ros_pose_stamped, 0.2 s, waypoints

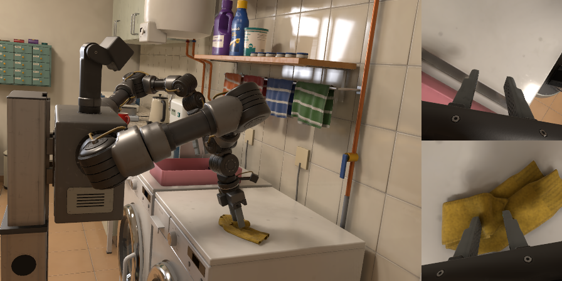R 523 -88 879, 34 0 -94, 2 -100 0, 34. L 520 300 1024, 13 -35 -93, -93 -36 0, 40. Base. Camera -50 -1242 1375, 36 92 -18, 93 -35 8
right_pose: {position: {x: 0.5228, y: -0.0876, z: 0.8790}, orientation: {x: -0.985, y: -0.008, z: -0.174, w: 0.001}}
right_gripper: {position: 0.0339}
left_pose: {position: {x: 0.5199, y: 0.3003, z: 1.0244}, orientation: {x: 0.809, y: -0.556, z: 0.157, w: 0.108}}
left_gripper: {position: 0.0399}
base: {forward: 0.0000, left: 0.0000, turn_left: 0.000}

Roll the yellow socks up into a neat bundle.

right_pose: {position: {x: 0.5237, y: -0.0919, z: 0.8896}, orientation: {x: -0.986, y: -0.008, z: -0.164, w: 0.000}}
right_gripper: {position: 0.0369}
left_pose: {position: {x: 0.5200, y: 0.3001, z: 1.0243}, orientation: {x: 0.809, y: -0.556, z: 0.157, w: 0.108}}
